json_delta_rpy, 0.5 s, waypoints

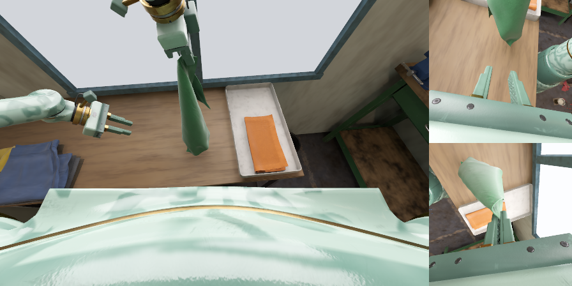R 443 62 1253, 27 -15 -95, 96 11 25, 2. L 396 322 1004, 8 -71 -70, -99 -11 0, 30. Base. Head 0 64. Camera 87 0 1511, 44 0 -90, 0 -100 0

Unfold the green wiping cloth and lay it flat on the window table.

{"right": {"position": {"x": 0.3, "y": -0.1, "z": 31.2}}, "left": {"position": {"x": -0.3, "y": 0.7, "z": 0.8}, "rotation": {"roll": 0.1, "pitch": -0.1, "yaw": 0.1}}, "base": {"forward": -0.1, "left": 0.0, "turn_left": 0.0}}
